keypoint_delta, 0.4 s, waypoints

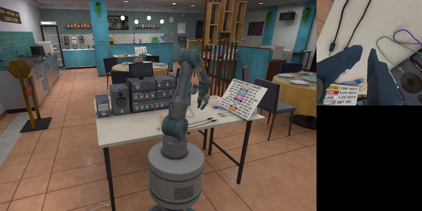R 342 584 1486, -4 94 35, -67 -28 69, 17. Base. Camera 1511, 0 36 93, 100 1 0

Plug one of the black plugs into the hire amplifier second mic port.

R584547487516492523534483532 B500500500
